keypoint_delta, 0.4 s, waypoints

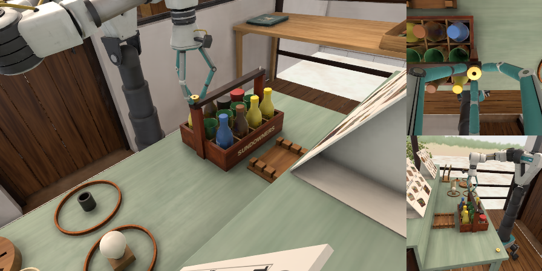R -58 332 634, 0 100 -1, -98 0 -19, 30, tips 0 -22 199, 19 11 200, -17 10 200. Base. Camera 566, -6 60 80, 100 9 0

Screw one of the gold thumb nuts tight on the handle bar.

R501501499507500503491500499t500496500i503502500m495503500 B500500500
